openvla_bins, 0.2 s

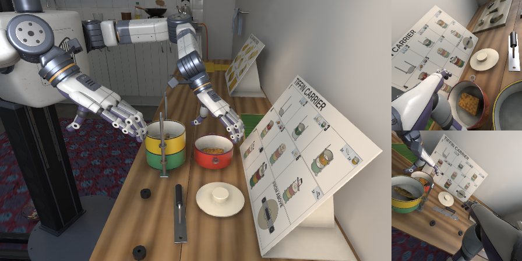R -190 10 553, -1 88 47, 99 7 -10, 96, tips 15 -35 108, 21 127 109, 4 129 110, -13 129 106, -31 124 85. L 54 13 796, -1 88 47, -77 -31 56, 96, tips 15 35 107, 21 -129 108, 4 -129 109, -12 -130 105, -31 -124 85. Base. Camera 473, 1 -88 -47

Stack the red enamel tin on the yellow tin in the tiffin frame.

128 128 128 128 128 128 255 128 128 128 128 128 128 128 128 128 128 128 128 128 128 128 128 143 136 128 128 128 255 128 128 128 128 128 128 128 128 128 128 128 129 128 128 128 128 128 128
